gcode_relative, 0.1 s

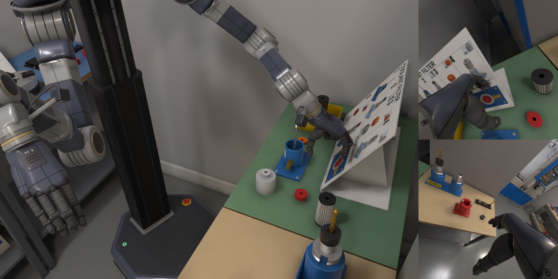R 443 -392 330, 0 0 -100, 100 0 0, 96, tips 15 -12 123, 21 106 124, 4 106 125, -13 107 122, -28 104 102. L 589 270 140, -1 0 -100, -78 -62 1, 71, tips 16 -4 124, 24 -89 126, 7 -89 125, -10 -40 66, -22 -39 59. Base. Camera 992 -455 838, -62 47 -63, 65 75 -7

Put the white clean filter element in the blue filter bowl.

T2 G91 G1 X14.0 Y-19.9 Z-2.3 A0.0 B0.0 C-1.1 S70.9
